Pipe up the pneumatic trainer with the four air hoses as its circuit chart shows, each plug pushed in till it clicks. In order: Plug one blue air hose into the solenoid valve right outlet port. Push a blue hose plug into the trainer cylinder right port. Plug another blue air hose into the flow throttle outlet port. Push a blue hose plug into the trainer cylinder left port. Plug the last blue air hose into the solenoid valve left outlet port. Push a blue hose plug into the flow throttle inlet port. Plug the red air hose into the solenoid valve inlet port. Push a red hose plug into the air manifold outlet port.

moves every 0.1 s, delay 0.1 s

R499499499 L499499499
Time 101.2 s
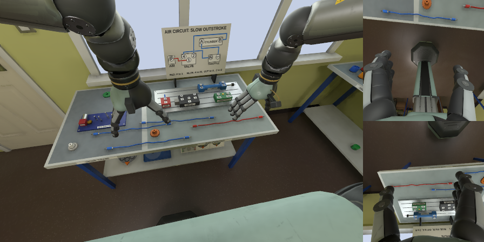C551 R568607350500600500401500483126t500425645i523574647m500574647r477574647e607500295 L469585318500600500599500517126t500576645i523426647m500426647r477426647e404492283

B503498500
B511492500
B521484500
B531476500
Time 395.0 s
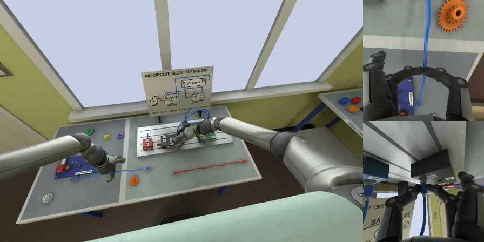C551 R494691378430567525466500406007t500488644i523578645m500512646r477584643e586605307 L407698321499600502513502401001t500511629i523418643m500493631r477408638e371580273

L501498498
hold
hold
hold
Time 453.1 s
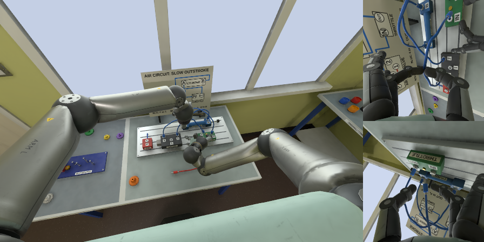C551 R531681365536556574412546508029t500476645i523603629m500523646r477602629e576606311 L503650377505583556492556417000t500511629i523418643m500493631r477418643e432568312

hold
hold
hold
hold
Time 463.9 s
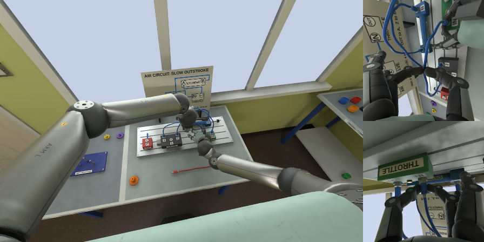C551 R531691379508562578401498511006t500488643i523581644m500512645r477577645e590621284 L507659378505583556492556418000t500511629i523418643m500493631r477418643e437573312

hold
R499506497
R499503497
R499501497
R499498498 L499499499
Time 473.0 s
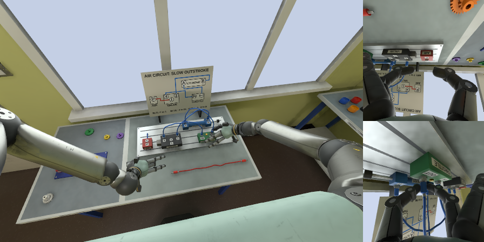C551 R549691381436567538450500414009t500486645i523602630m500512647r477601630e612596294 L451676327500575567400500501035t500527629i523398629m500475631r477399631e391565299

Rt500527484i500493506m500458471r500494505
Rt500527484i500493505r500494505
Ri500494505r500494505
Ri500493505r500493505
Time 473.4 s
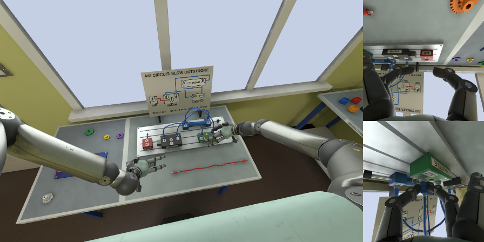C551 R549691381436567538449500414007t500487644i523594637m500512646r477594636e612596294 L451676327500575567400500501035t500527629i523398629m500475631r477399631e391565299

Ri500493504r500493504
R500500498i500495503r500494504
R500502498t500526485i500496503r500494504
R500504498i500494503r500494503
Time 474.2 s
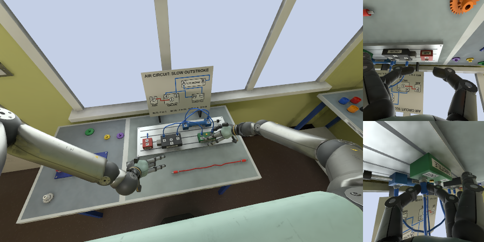C551 R549692382435566538450500414007t500488644i523584643m500512646r477582643e611597295 L451676328501574567400500501035t500527629i523398629m500475631r477399631e392565300

R501509497i500496502r500496502
hold
R501509497i500496502r500498501
hold
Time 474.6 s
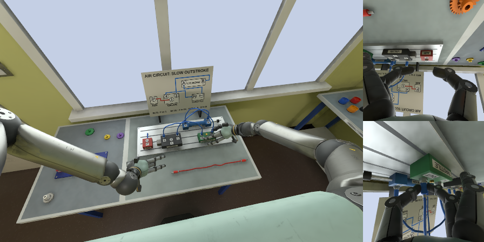C551 R549692382435566538450500414007t500488644i523579645m500512646r477578645e611597296 L451676328501574567400500501035t500527629i523398629m500475631r477399631e392565300

hold
R501506497
R500503497
R500501497
R500499497
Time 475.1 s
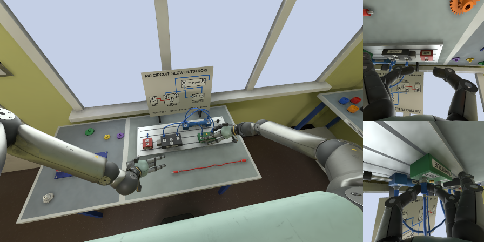C551 R549691382435567538450500414007t500488644i523578645m500512646r477578645e612596295 L451676328500575567400500501035t500527629i523398629m500475631r477399631e391565299

hold
R500499498
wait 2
Rt500520490m500467481
Rt500507497m500488495
Rt500499500m500500501
Rm500501500
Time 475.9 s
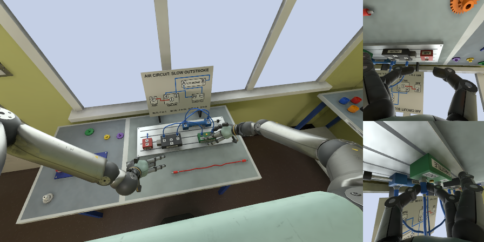C551 R549691381436567537450500414011t500485644i523578645m500514647r477578645e612596294 L451676327500574567400500501035t500527629i523398629m500475631r477399631e391565299

hold
Rt500500499m500500499
Rt500498499m500502499
Rt500493500i500508496m500507499r500508496
Rt500489501i500514492m500510500r500515491
Rt500492501i500517489m500507500r500516490
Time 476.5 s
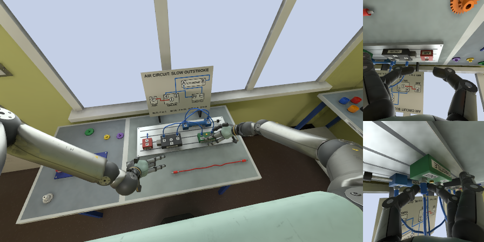C551 R549691381436567537450500414022t500480644i523585642m500520646r477585642e612596294 L451676327500574567400500501035t500527629i523398629m500475631r477399631e391565299

Rt500496501i500513491m500503500r500515490
Ri500511492r500511492
Ri500507494
Ri500504496r500504497
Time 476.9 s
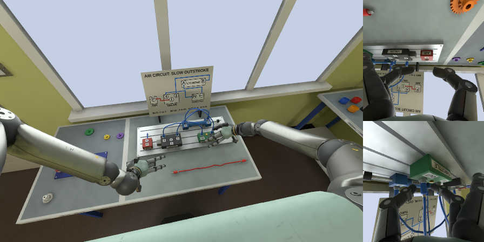C551 R549691381436567537450500414030t500476645i523601631m500523646r477600631e612596294 L451676327500575567400500501035t500527629i523398629m500475631r477399631e391565299

hold
Rr500501499
Ri500502498
Rr500501499
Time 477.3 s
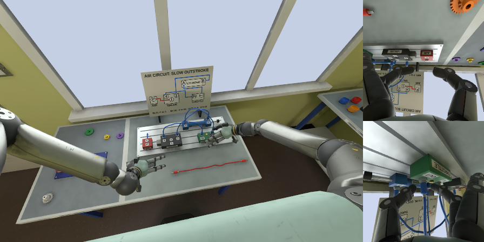C551 R549691381436567537450500414030t500476645i523598634m500523646r477600631e612596294 L451676327500574567400500501035t500527629i523398629m500475631r477399631e391565299

Ri500502498
hold
hold
R504495495499499500500
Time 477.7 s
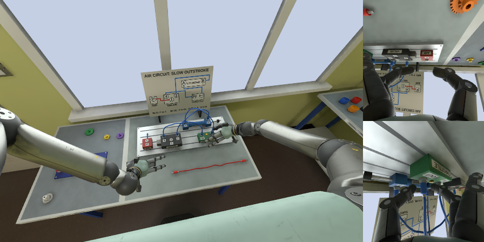C551 R549691381436567537450500414030t500476645i523596635m500523646r477602630e612596294 L451676327500575567400500501035t500527629i523398629m500475631r477399631e391565299

R510491491499498501500
R517487491498498501500
R521486495498498501500
R523486506499499501500
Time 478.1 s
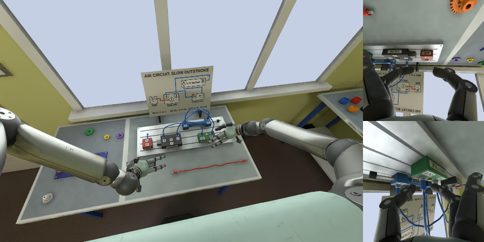C551 R555687378434567534452497412030t500476645i523596635m500523646r477602630e616592293 L451676327500574567400500501035t500527629i523398629m500475631r477399631e391565299

R521490515
R518492522499500500500
R515494524499500500500
R513495526
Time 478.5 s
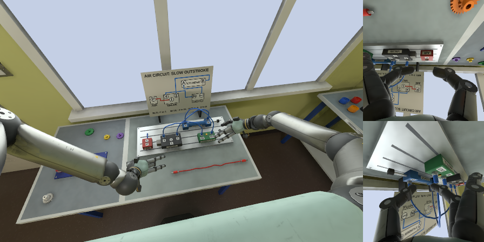C551 R564684387433567533452496412030t500476645i523596635m500523646r477602630e612590298 L450676328500575567400500501035t500527629i523398629m500475631r477399631e391565299

R512496526
R511495527500501500500
R509495527
R504496524499503499500
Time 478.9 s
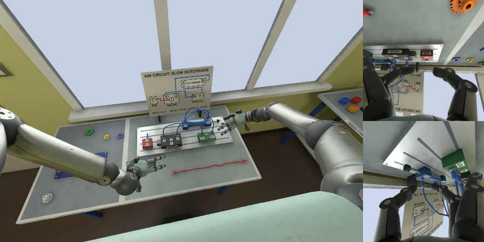C551 R569683399433566533452495413030t500476645i523596635m500523646r477602630e599590310 L450676327500574567400500501035t500527629i523398629m500475631r477399631e391565299

R498497521498506498500
R495498517498509498500
R493498514498511497500
R492499510497511497500
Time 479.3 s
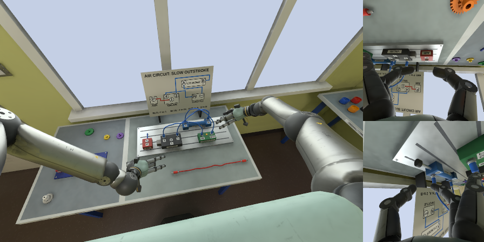C551 R568682408439569538442494419030t500476645i523596635m500523646r477602630e592590315 L451676327500575567400500501035t500527629i523398629m500475631r477399631e392565299

R491500507497511497500
R489500504497511498500
R488500501497510498500
R481503497498506498500
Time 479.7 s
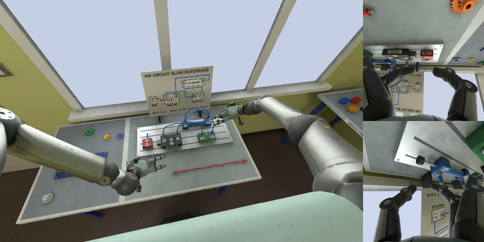C551 R564683411448573544430492430030t500476645i523596635m500523646r477602630e596591312 L451676327500575567400500501035t500527629i523398629m500475631r477399631e391565299

R474506493
R470508491
R471508491
R477506492
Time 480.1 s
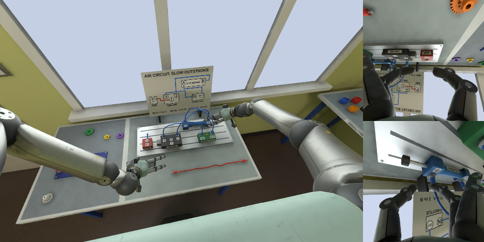C551 R553687408449574544428492431030t500476645i523596635m500523646r477602630e595595310 L451676327500574567400500501035t500527629i523398629m500475631r477399631e391565299

R485504493
R493501495
R498500497
hold
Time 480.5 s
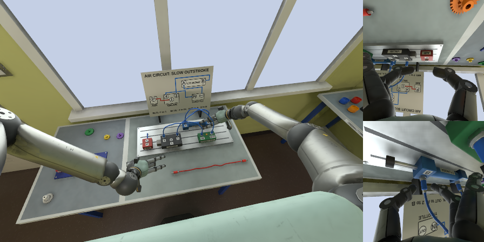C551 R549688407449574544428492431030t500476645i523596635m500523646r477602630e595596309 L451676327500574567400500501035t500527629i523398629m500475631r477399631e391565299

hold
hold
R498499500502499501500
R497500501503497501500
R497502501504497500500
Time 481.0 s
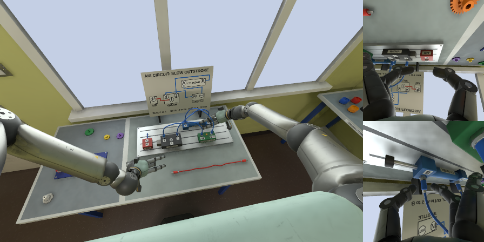C551 R548689407448573545430493429030t500476645i523596635m500523646r477602630e594597309 L451676327500574567400500501035t500527629i523398629m500475631r477399631e391565299

R496502501505496500500
R495504501506496501500
R496503501506496501500
R496502500504497501500
